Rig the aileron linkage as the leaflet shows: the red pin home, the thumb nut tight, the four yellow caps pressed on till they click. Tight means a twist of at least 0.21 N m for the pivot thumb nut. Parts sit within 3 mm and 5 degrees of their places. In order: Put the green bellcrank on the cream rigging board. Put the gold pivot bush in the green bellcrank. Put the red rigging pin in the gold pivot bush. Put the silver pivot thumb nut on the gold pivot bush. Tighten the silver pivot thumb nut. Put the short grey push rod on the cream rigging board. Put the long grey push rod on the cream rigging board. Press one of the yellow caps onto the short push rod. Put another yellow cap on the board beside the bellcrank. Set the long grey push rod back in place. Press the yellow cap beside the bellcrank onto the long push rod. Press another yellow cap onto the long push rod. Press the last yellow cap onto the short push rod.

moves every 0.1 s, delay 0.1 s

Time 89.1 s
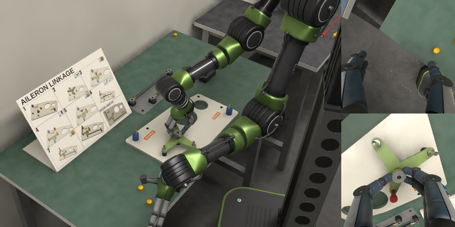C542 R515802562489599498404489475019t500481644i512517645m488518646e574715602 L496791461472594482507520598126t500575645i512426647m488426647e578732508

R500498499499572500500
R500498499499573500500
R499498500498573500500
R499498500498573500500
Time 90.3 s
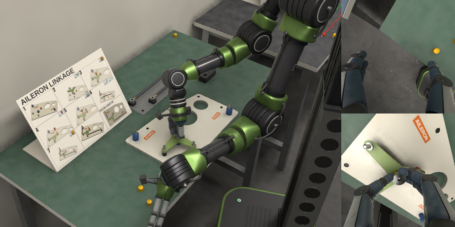C542 R513802560496599511463488592015t500483643i512509644m488521647e584724611 L496791460472594483507520598126t500575645i512426647m488426647e578732508

R502499502500502500500
hold
hold
hold
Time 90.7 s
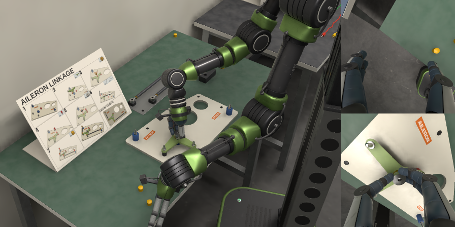C542 R513802560497599511464489593015t500483643i512509643m488521647e584724611 L496791461472594482507520598126t500575645i512426647m488426647e578732508

R504499502500495500500t500514494i500494497m500485495
R506499503500490500500t500503499i500498499m500496499
R507499503499484500500t500499500i500501500m500501500
R507499504499480500500t500498500i500502500m500502500
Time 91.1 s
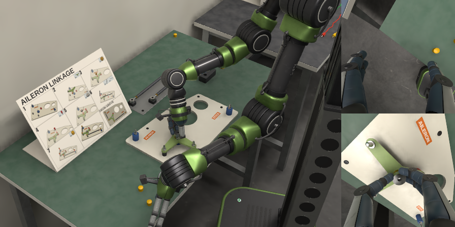C542 R513802560496599511461489591016t500482643i512510644m488521647e583723610 L496791461472594483507520598126t500575645i512426647m488426647e578732508

R508500504499478500500t500498500i500502500m500503500
R508500504499479500500t500498500i500502499m500504500
R507500504500485499500m500502500
hold
